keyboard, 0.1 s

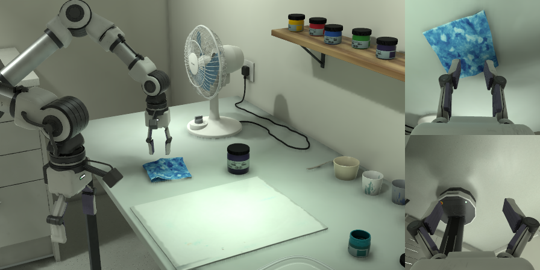R -250 567 953, -1 100 0, -33 -1 -94, 96. L -148 726 1690, 1 100 0, -99 1 11, 40. Camera 806, -1 37 93, 100 2 0

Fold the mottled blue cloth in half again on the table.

L> a14 r2 w3 q6 x5
